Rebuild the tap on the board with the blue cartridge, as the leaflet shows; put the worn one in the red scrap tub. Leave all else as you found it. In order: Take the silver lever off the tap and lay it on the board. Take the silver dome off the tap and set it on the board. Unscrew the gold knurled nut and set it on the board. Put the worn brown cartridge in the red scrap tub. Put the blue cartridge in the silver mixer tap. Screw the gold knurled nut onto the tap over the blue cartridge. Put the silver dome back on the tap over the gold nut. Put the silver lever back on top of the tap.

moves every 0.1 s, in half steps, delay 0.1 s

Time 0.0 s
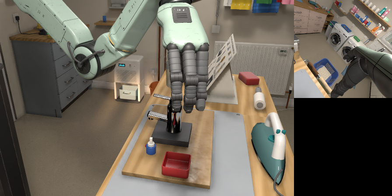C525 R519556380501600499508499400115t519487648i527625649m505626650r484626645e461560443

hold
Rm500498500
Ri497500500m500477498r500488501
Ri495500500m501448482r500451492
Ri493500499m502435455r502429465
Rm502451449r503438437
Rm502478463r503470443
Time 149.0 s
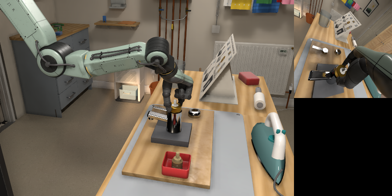C525 R525616482500600500576500566026t519525648i520587650m508552580r487549572e422571475

R498500500498568498500m500501497r500501497
R498500500498564498500
R498500500498562500500
R498500500500562500500m500501499r500502499
R498500500498562500500
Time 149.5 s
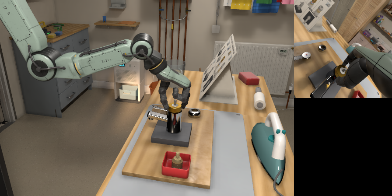C525 R525616482499600500600501508026t520525648i520587650m508553576r487550568e412576481

R498500500498560500500
R498500500498562500500
R498500500498564500500
R498500500498566500500
R498500500498568502500
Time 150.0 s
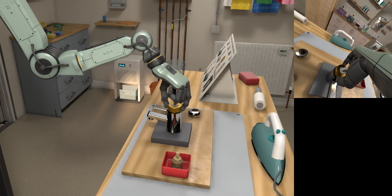C525 R525616482500600501587500450027t520525648i520587650m508554575r487552568e412576487

R500500502498572502500
R500500502498576502500
R500500500498578502500
R500500500498580502500
R500500502498580502500
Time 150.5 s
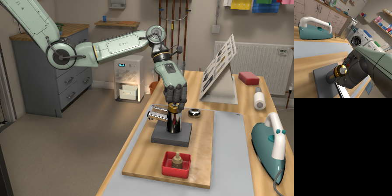C525 R525616482501600500527500404027t520524648i520587650m508554575r487552568e430566495

R500500500500576502500
R500500500500570502500
R500500500500562502500
R500500500500554502500
R500500500500548502500
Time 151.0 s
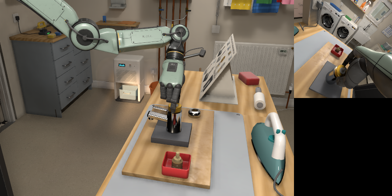C525 R525616482501600500466500406027t520524648i520587650m508554575r487552568e446552498

R500500500500536502500
R500500500502518502500
hold
hold
hold
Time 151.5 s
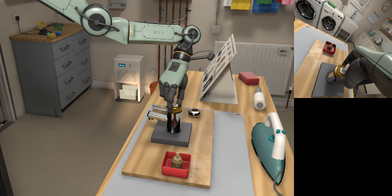C525 R525616482500600500442500418027t520524648i520587650m508554575r487552568e456541497

R500500500500496500500t501508499i501491499
Rt499500500i500499500
R500500500500498500500t500499500i500501500
R500500500500494500500
R500502500500476500500t500499500i500501500
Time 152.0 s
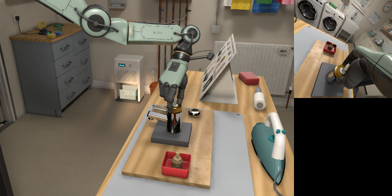C525 R525616482500600500444500417029t520523649i519588650m508554575r487552568e455542497

R500500500500458500500
R498500500500450500500t500495500i501505500m500500501r500500501
R498500500500442498500i500506500m500499506r500498505
R498502500498434498500m500499507r500497508
R498502500498430500500m500500507r500497508
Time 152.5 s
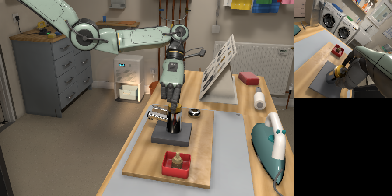C525 R525616482500600500487500401036t520519649i520594650m508553579r487551570e438560497

R500500500500424500500m500500507r500499506
R500500500500422498500m500500506r500499504
R498502500500422498500m500499505r500500503
R500502500500422498500
R500500498502424498500
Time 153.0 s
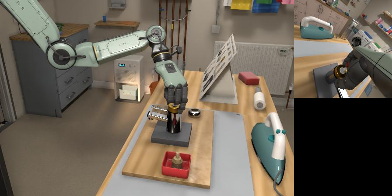C525 R525616482499600500550500414037t520518649i519595650m508553588r487548579e422571493

R500500500502430500500m500500501
R500500500502434500500
R500502500502436498500
R500502500502438498500
R500500500502440500500
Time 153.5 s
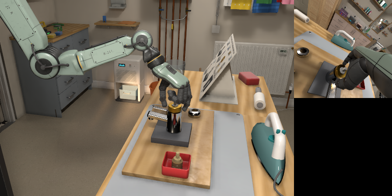C525 R525616482500600499595500470037t520517649i519595650m508552589r487549580e410576485

R502500500502438500500
R502500500502438500500
R502500498504440500500
R500500500504438500500
R500500500502436502500
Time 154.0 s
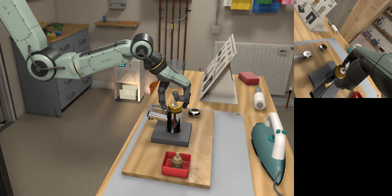C525 R525616482500600499597500523037t520517649i519595650m508552589r487549580e413575480

R502500500502434502500
R502500500502430502500
R500500500502428502500
R500498498502426502500
R500498498502422502500
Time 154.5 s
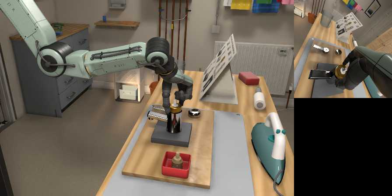C525 R525616482500600499563500577037t520517649i519595650m508552589r487549580e426568474

R500498500502426502500
R500498500500430502500
R500498500500438502500
R500498500500448502500
R500498500500454502500
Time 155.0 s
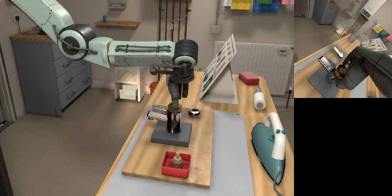C525 R525616482501600500500500600037t520517649i519595650m508552589r487549580e446552469

R500498502500464502500
R500498502500482502500
hold
hold
hold
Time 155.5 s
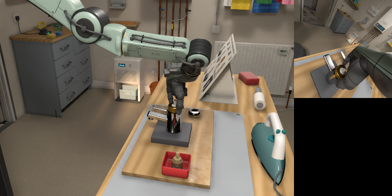C525 R525616482500600500474500597037t520517649i519595650m508552589r487549580e456541469

R498500498500502500500t499503500i500497500
R498500500500504498500t499505500i500495500
R500500500i500495500
Rt500504500i500495500
R500498500t500504500i500495500
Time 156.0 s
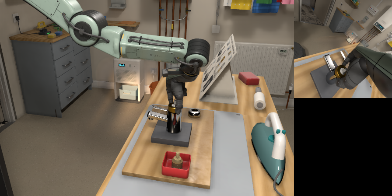C525 R525616482500600500476500597031t519521649i519591650m508552589r487549580e454543469

R500500500500504500500i500495500
R500500500500522500500t500499500i500499500
R500500500500542500500t501505499i501493499m500500499r500500499
R498500500500552500500t501512498i501487498m500500496r500500496
R498500500500558500500t502517497i502483496
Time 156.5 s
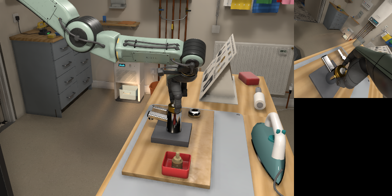C525 R525616482500600500498500600028t519523648i520588650m508552589r487549579e445553469

R500500500500564500500m500500496r500500496
R500500498500572500500t502517497i502482496m500500496r500500497
R500500498500578498500i502483497m500500496r500500497
R498500500500576498500m500500496r500500497
R498500500500574498500m500500496r500501497
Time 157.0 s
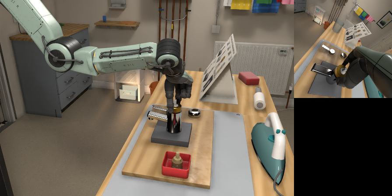C525 R525616482500600500554500584026t519524648i520587650m508553583r487549574e429566472

R500500498500572500500
R500500500500568500500i502482496m500500497r500501497
R500500500498566498500t502516497m500501497r500501497
R498500500498564498500
R498500498498562500500
